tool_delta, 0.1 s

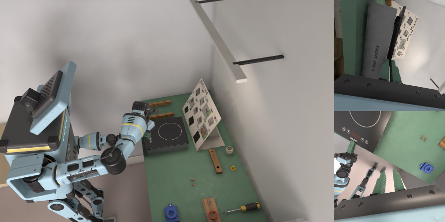R -200 1144 1024, 2 100 0, 79 -1 -62, 20. L -266 1379 1240, 99 3 17, 3 -100 1, 5. Base. Camera 1454, -5 68 73, 100 8 0

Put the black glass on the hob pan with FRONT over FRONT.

R500500500 L500493501500499498495
